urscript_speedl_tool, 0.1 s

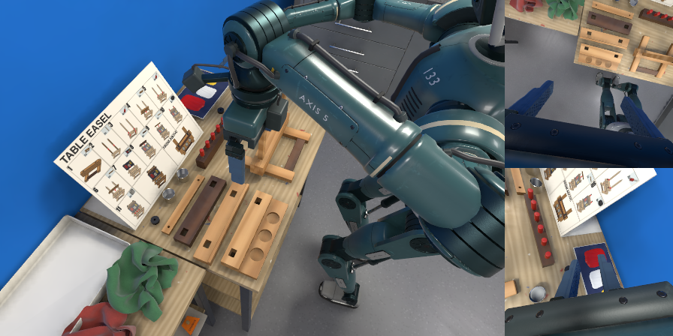R -77 723 903, -71 67 -24, -69 -57 45, 30. L 8 433 341, 0 100 0, 39 0 92, 110. Base. Camera 921, 1 82 57, 100 -1 0

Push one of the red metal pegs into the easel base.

speedl(in_tool([-0.008, -0.121, 0.076, 0.50, 0.10, 0.96]), a=5) # right
rq_move(186) # right
speedl(in_tool([0.000, 0.000, 0.000, 0.00, 0.00, 0.00]), a=5) # left
rq_move(0) # left
set_base([0.000, 0.000, 0.00])
